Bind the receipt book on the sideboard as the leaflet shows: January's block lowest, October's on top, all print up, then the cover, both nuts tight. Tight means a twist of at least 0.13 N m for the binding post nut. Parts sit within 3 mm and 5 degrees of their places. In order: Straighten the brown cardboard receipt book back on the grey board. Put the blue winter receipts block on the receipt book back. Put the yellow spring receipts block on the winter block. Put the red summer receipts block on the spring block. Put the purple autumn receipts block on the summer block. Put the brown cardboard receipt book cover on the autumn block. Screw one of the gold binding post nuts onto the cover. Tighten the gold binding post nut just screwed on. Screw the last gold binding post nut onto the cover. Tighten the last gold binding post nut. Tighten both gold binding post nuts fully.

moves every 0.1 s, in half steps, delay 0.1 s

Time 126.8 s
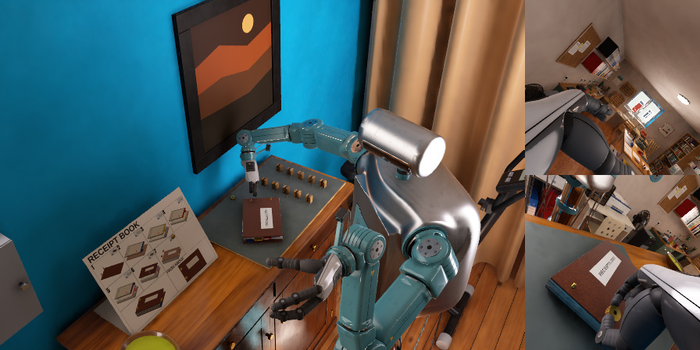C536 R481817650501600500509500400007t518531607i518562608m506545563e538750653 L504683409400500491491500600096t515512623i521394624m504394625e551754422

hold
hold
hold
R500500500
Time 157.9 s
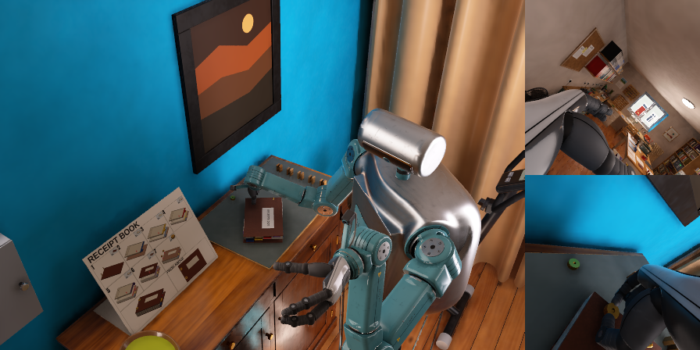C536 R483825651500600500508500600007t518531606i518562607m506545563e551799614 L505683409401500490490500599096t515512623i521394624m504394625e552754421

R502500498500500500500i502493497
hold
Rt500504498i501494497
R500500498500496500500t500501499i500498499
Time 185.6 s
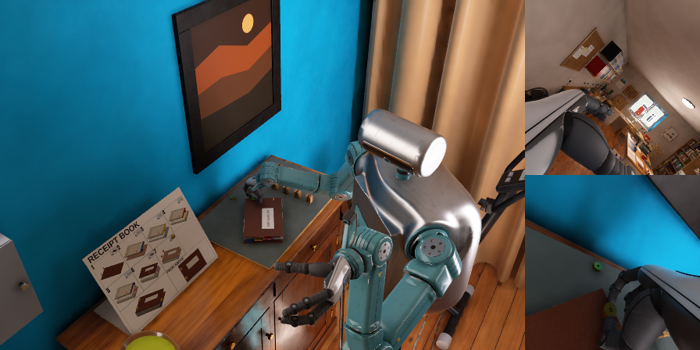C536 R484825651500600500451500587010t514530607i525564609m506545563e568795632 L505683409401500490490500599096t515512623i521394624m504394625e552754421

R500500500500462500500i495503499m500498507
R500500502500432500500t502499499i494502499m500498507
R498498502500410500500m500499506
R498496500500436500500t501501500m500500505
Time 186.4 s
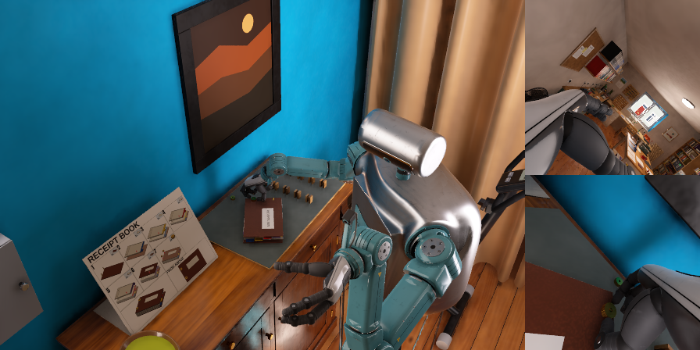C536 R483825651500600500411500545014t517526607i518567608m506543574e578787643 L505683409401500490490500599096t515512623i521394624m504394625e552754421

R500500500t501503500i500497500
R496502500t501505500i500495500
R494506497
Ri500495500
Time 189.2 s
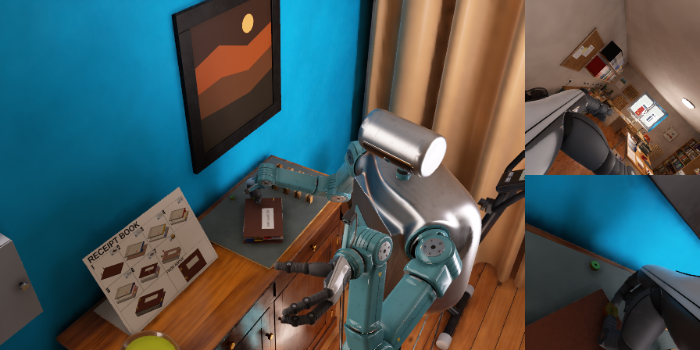C536 R483826651500600500461500592007t515532606i518562607m507545563e564796629 L505683409401500490490500599096t515512623i521394624m504394625e552754421

R498500500500530500500
R498500500500534500500
R498500500500530500500
R496500500500518500500
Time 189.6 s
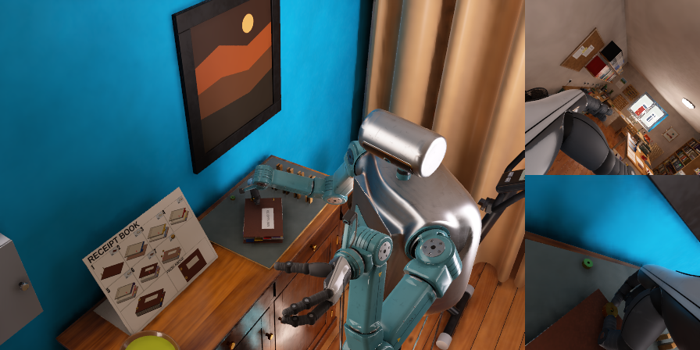C536 R484826650500600500481500598007t515532606i518562607m507545563e560797626 L505683409401500490490500599096t515512623i521394624m504394625e552754421

R496500500
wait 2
R498498500t504510495i502490495
R498498500500496500500t501503499i500496499
R498498500500494500500t500499500i500501500
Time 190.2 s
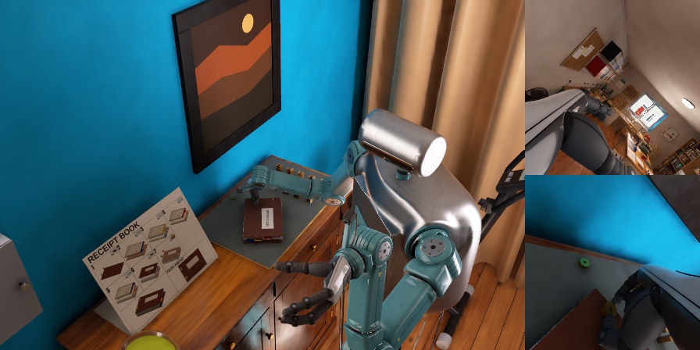C536 R483826650500600500482500598006t516532606i518561608m507545563e559797626 L505683409401500490490500599096t515512623i521394624m504394625e552754421

R498498502500492500500t500498500
R498498502500488500500t500497501i500502500
R498498500500486500500t500497501i500502500
R500500500500482500500t499496500i499504500
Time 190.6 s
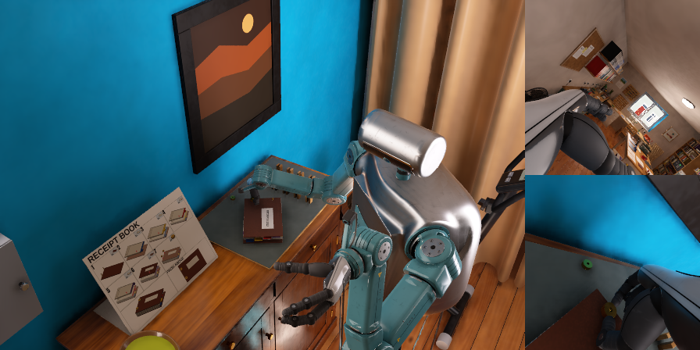C536 R483825650499600500475500597010t516529607i518564608m507545563e561797627 L505683409401500490490500599096t515512623i521394624m504394625e552754421

R500502500500472498500t500498499
R500500502500444500500m500499502
R500498502500416500500m500499506
R500498502500402500500t501500500e569456569
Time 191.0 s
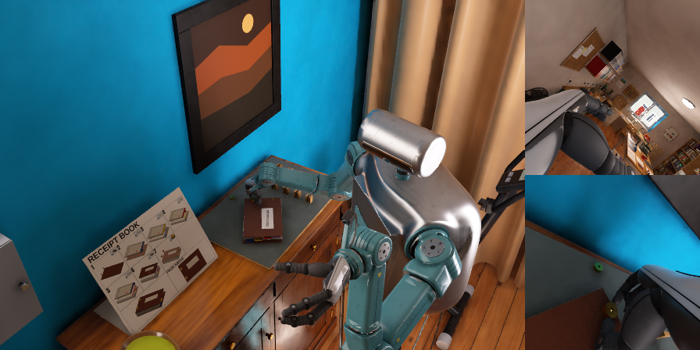C536 R483825650500600500440500580014t516527606i517567608m507544565e569794634 L505683409401500490490500599096t515512623i521394624m504394625e552754421

R500498502498406500500m500500506
R500498502498440502500m500500506
R498498500500476502500
hold
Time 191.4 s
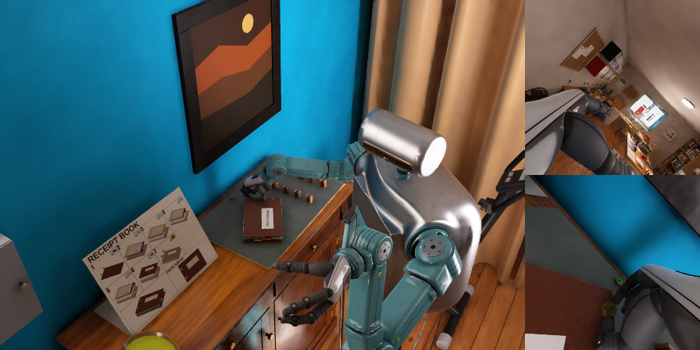C536 R483825651500600500411500545014t517527606i517567608m507543573e577787643 L505683409401500490490500599096t515512623i521394624m504394625e552754421

hold
R498504500t501503500i501497500m500500501
R496506500t501505500i501495500
R496504498i501495500
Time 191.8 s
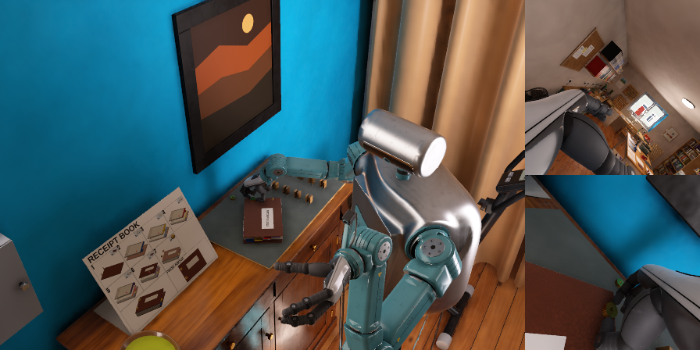C536 R482825651500600500411500545010t517529606i518565608m507543574e577787643 L505683409401500490490500599096t515512623i521394624m504394625e552754421

Ri500495500
Rt500498500i500499500
R500500500498502500500t500503498i501495497m500500498
R500502500498504500500t501510495i502489494m500500497
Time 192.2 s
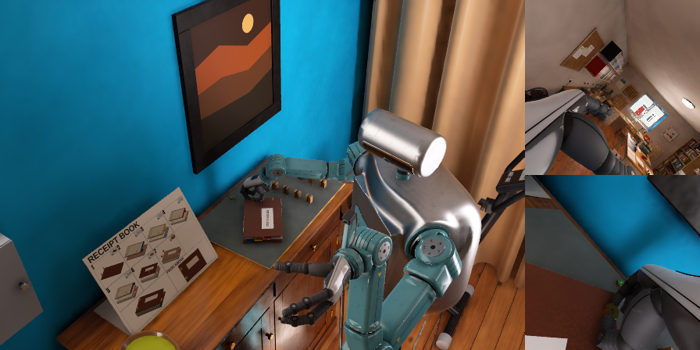C536 R482826650500600500411500546008t517530606i518562608m507543574e576787643 L505683409401500490490500599096t515512623i521394624m504394625e552754421

R500500500500510500500t502514493i503486492m500500497
R500500500500534500500m500500497
R500500500500558500500t502515493i503484492m500500497
R500500498500560500500m500500497
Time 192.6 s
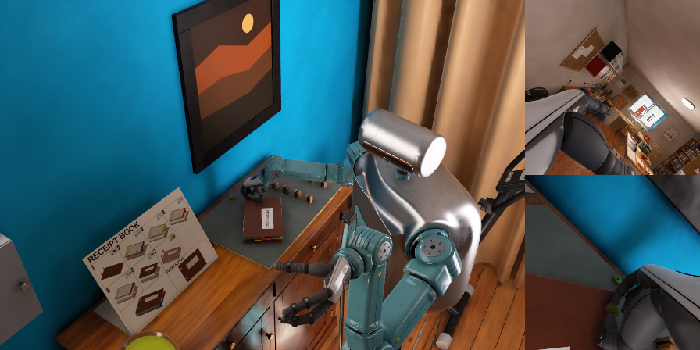C536 R482826650500600499424500565006t517531606i520561608m507543570e573791639 L505683409401500490490500599096t515512623i521394624m504394625e552754421

R500500498502546500500m500500497
R502500498500526500500m500500497
hold
R500500500500502498500m500500497
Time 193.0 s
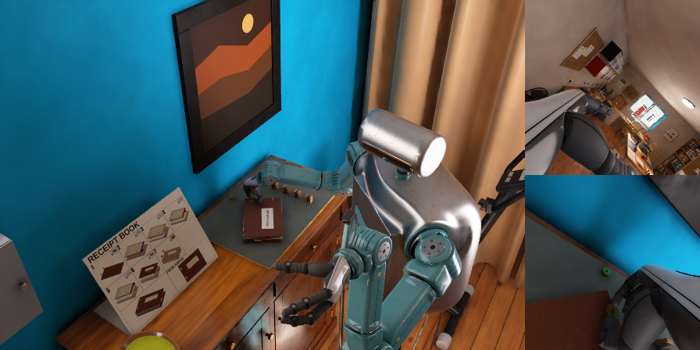C536 R482825650499600500440500580006t516531607i518562608m507543566e569794634 L505683409401500490490500599096t515512623i521394624m504394625e552754421

hold
hold
R500500500500514500500t504515492m500501498
R502500500500530500500
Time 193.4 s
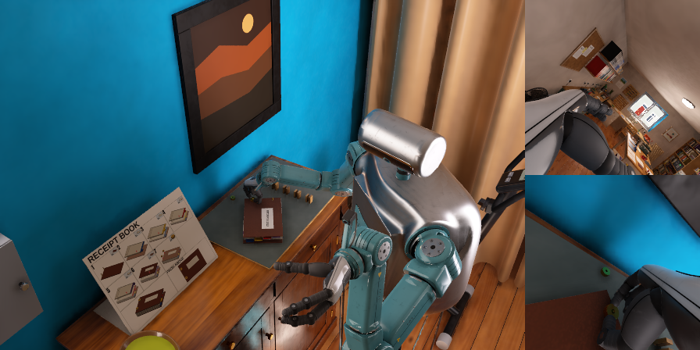C536 R482825650500600500442500582006t516531607i518561608m507544564e568794634 L505683409401500490490500599096t515512623i521394624m504394625e552754421

R500500498500534500500
R500500498500530500500
R500500498500518500500
hold
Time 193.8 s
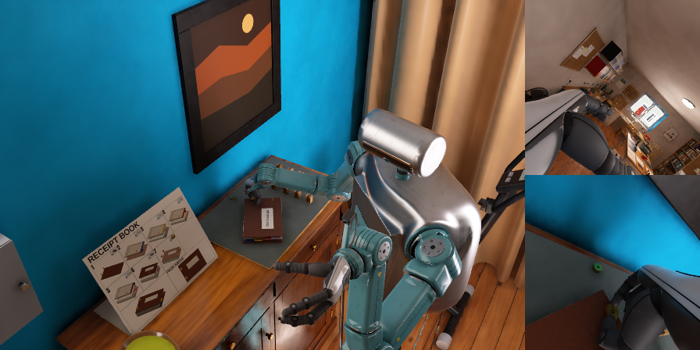C536 R482825650500600500460500591007t516531607i518562608m507544563e564796630 L505683409401500490490500599096t515512623i521394624m504394625e552754421

hold
R500500500498516500500
R500500500498532500500
R500500498500536500500e470502483
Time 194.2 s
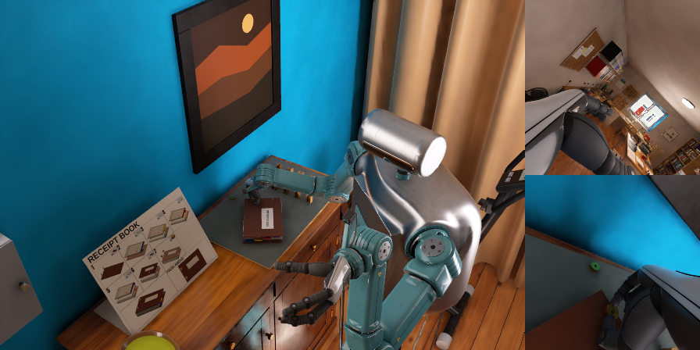C536 R482825650499600500470500595007t516531607i518561608m507544563e561797627 L505683409401500490490500599096t515512623i521394624m504394625e552754421

R500500498500530498500
R500500500500518498500
hold
hold
